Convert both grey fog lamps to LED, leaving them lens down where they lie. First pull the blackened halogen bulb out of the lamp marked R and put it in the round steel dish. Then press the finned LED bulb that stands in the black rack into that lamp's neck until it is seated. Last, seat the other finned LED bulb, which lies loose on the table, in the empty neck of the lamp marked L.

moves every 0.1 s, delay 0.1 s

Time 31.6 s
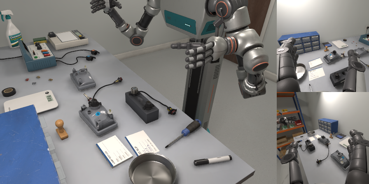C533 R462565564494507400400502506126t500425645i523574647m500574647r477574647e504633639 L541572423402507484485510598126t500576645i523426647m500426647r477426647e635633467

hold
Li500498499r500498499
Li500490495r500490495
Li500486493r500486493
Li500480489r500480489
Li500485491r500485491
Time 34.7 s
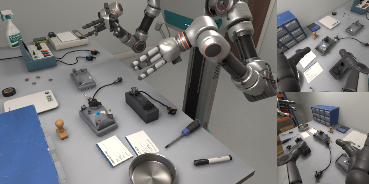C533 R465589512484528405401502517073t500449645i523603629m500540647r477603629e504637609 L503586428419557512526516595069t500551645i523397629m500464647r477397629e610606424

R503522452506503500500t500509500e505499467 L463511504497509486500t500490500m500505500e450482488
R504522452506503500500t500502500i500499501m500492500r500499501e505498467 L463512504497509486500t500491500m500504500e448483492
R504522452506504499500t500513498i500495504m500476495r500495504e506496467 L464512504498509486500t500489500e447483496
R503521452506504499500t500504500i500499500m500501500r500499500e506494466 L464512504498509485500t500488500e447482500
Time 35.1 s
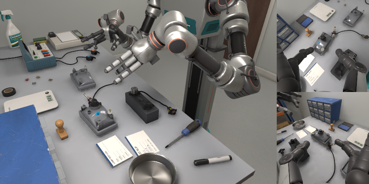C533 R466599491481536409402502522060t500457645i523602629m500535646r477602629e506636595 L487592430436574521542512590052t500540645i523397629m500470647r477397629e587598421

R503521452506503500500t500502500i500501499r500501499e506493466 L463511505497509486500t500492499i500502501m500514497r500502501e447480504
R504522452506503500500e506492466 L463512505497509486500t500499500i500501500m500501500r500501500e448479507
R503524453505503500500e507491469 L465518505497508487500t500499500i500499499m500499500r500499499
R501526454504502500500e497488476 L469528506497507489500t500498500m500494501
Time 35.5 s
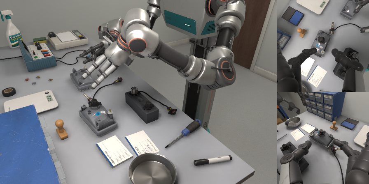C533 R466608470477544413403501526058t500461645i523602629m500537647r477602629e508632580 L471598432457587526556504582038t500532645i523399630m500477646r477399630e565589424

R498532459503502500500e491489485 L476538506498504493500
R494539466e495493489 L485545506499501497500t500498500
R495531477 L493535504
R499514490500500500500 L499516501
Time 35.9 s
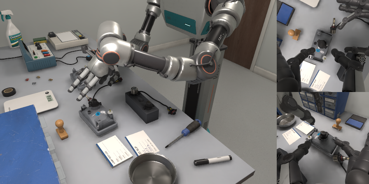C533 R464623453475547415404500528059t500461645i523602629m500538647r477602629e506629575 L463614435468591526561499579040t500530645i523397629m500472646r477397629e559592429

hold
hold
hold
R499501500
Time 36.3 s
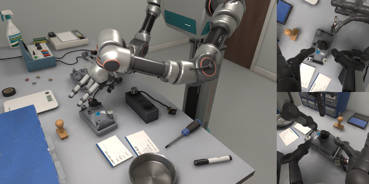C533 R465624452475547415404500528059t500461645i523602629m500538647r477602629e506629574 L463616435467591526561500579040t500530645i523397629m500472646r477397629e559592429

hold
R499501500 L500500500
hold
hold
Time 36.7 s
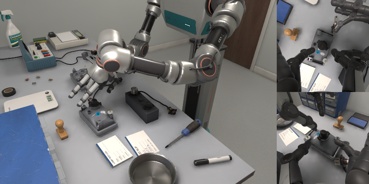C533 R464625452475547415404500528059t500461645i523602629m500538647r477602629e506629575 L463616435466591525561500579040t500530645i523397629m500472646r477397629e559593429

R499501499 L499502500
R497508493500499500500 L497509502
R495515486500498500500e491493495 L495516504m500501500
R493518483500498500500e489492493 L494519504t500499500m500501500
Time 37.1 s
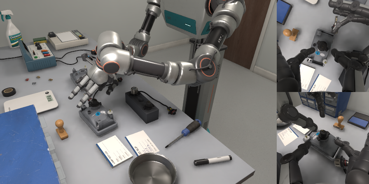C533 R463627450476547415404500527059t500461645i523602629m500538647r477602629e505628574 L462619435466591526561500579040t500530645i523397629m500472646r477397629e559593429

R493519484t500501500m500499500 L495518503t500498500m500502500
R495515486500499499500t500504499i500499501m500494499r500499501 L497515502t500497499i500501501m500505499r500501501
R497512487500499500500t500502500i500501500m500498500r500501500e492491493 L499513501t500490498i500505504m500515496r500505504
R498510488t500505499i500499501m500493499r500499501e492491493 L500512500t500497500i500501500m500502500r500501500
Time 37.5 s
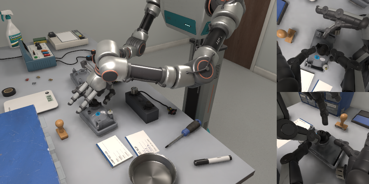C533 R460635442478547415403500525054t500463645i523603629m500534646r477603629e500624570 L460627437467591526561500579030t500526644i523398630m500479645r477398630e559596432

R497508489t500513498i500496504m500483497r500496504 L500511500t500491498i500502502m500512497r500502502
R498504493t500501500i500500499m500501500r500500499 L500507500t500501501i500497498m500494502r500497498
Rt500498501i500502498r500502498
Rt500495501m500509502
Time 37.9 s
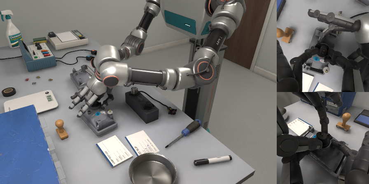C533 R460637439478547415403500525047t500466645i523601630m500531646r477601630e499621568 L460630436466591526561500579026t500523644i523398629m500480646r477398629e559598432

Rt500502501m500498501 Lt500499501m500501501
Rt500505500 Lt500496500m500504500
Rm500495500 Lt500496500
Rt500501500m500495500 Lt500495500m500505500
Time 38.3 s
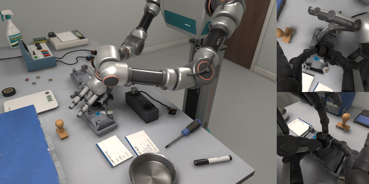C533 R460637439478547415403500525046t500467645i523603629m500531647r477603629e499621568 L460630437466591526561500579024t500522645i523397629m500480646r477397629e559598432

Rm500495500 Lt500496500m500505500
Rm500495500 Lt500496500
Rt500502499m500498499 Lt500496500m500500499
Rt500510498i500498502m500487496r500498502 Lt500495499m500509497
Rt500522494i500494505m500472489r500494505 Lt500484493i500503503m500527487r500503503
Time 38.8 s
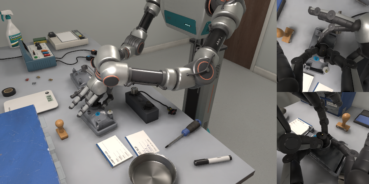C533 R460637439478547415403500525042t500467645i523603629m500527647r477603629e499621568 L460630437466591525561500579017t500518645i523397629m500483647r477397629e559597432

R500500500t500531488i500494505m500458478r500494505 Lt500474486i500506505m500541475r500506505
Ri500494505m500460479r500494505 Lt500471483i500508506m500544470r500508506
Rt500529488i500494505m500459478r500494505 Lt500471483i500506505m500544470r500506505
Rt500530488i500493505m500457476r500493505 Li500506505m500545470r500506505
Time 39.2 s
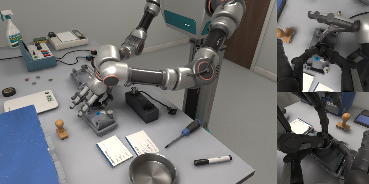C533 R460637439478547414403500525035t500472644i523596635m500524646r477596635e499621568 L460630436466591525561501579015t500516644i523404635m500483646r477404635e559598432

R500502501t500531488i500493505m500455475r500493505 Lt500472484i500507505r500507505
R500504501 Li500505504r500505504
R500506500t500531487i500495503r500495503 L500497500
R500507500 L500494499i500503502r500503502
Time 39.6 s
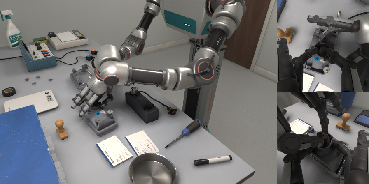C533 R460637439478546414403501525035t500472644i523588640m500524646r477588640e499622568 L460630437466591524561501579015t500516644i523410639m500483647r477410639e560598432

L500491499
Rt500529488i500497502r500497502 L500492499
L499493500
L499493500
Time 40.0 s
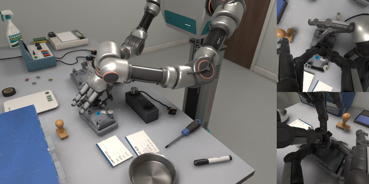C533 R460638439478546414403501525032t500473644i523585643m500523646r477585643e499622568 L460626437466591525561500579012t500515644i523413641m500486646r477413641e559596431

Ri500500499r500500499 L499493499
L500492499
Ri500500499r500500499 L500483499
Rt500523492i500498501m500465484r500498501 L500474498e495490497
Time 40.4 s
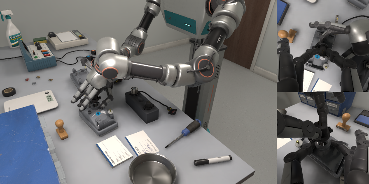C533 R460638439478546414403501525032t500473644i523584642m500523646r477584642e499622568 L460623437466591525561500579012t500515644i523413641m500486646r477413641e559595431

R500505500t500508498i500499501m500487496r500499501 L505469493500496500500e500491495
R500504500t500499500m500500501 L511471487501490500500
R500503500t500499500i500501500m500501500r500501500 L516483480501485500500
R500501500t500499500m500501500 L520496476500483500500
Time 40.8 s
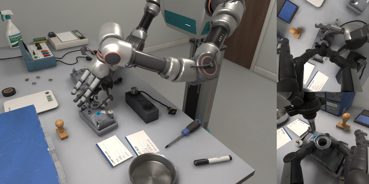C533 R460638439478546414403501525036t500471644i523583643m500525647r477583643e499622568 L463610433463590522552500585012t500515644i523413641m500486646r477413641e559591428

R500500500t500498500m500501499 L521501475500482499500
R500498502t500494500i500503498m500507499r500503498 L521501476500481499500
R502491510t500489501i500510493m500511500r500510493 L521501476500481500500
R505482519t500488501i500514490r500514490 L522501476500482500500e523506494
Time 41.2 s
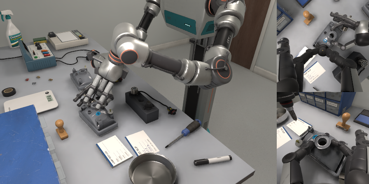C533 R460637440478547415403500525044t500468644i523585642m500529646r477585642e499622568 L472610421459591511526500597012t500515644i523413641m500486646r477413641e570592423

R507473526t500495501i500513491m500505501r500513491 L522501476500482500500
R506466530t500500501i500509493r500509493e500509518 L521501476500481500500m500542471
R505463533502501499500t500502500i500505496r500505496e499507516 L521501476500481500500
R502463537503503497500i500502498r500502498e495504514 L522502476500482499500
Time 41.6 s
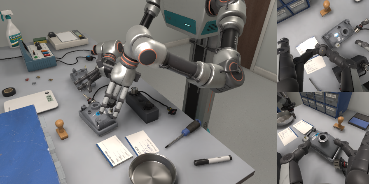C533 R463622454477548415403500526057t500461645i523599632m500536647r477599632e499627577 L483610409457590498494500600012t500515644i523413641m500486646r477413641e582594420

R496470542507506496500i500504496r500504496e491502513 L522502475500482499500
R490478546510509494500e489499511 L521501476500481500500
R486483549512511493500e478493514 L520501476500481500500
R484485549512511493500i500502498r500502498e462483520 L521502476500481499500
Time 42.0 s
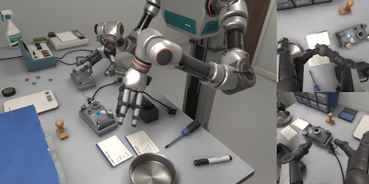C533 R460612471472557423407503536056t500462645i523599632m500536647r477599632e496627582 L491611399459590487470500595012t500515644i523413641m500486646r477413641e588594418

R484486549513511493500e451474525 L521501476500481499500
R484486549513512492500e449467526 L520501475500481500500
R484486549513512492500e451462527 L520501476500482500500
R484486549513511492500i500503498r500503498e454458528 L521501475499482500500
